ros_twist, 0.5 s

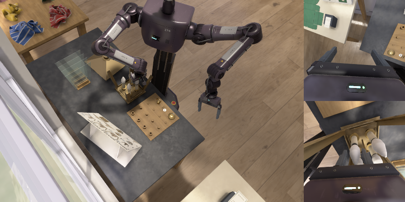R 241 -112 146, -12 -15 -98, 77 -64 0, 45. L 449 425 397, 41 22 -88, -27 -90 -35, 110. Base. Camera 1204 238 1725, -47 -10 -88, -33 94 7

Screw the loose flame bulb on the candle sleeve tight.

right_twist: {linear: {x: 0.001, y: 0.000, z: 0.000}, angular: {x: 0.00, y: 0.01, z: 1.70}}
right_gripper: {position: 0.041}
left_twist: {linear: {x: 0.001, y: 0.001, z: -0.001}, angular: {x: 0.00, y: 0.00, z: 0.00}}
left_gripper: {position: 0.110}
cmd_vel: {linear: {x: 0.000, y: 0.000}, angular: {z: 0.000}}
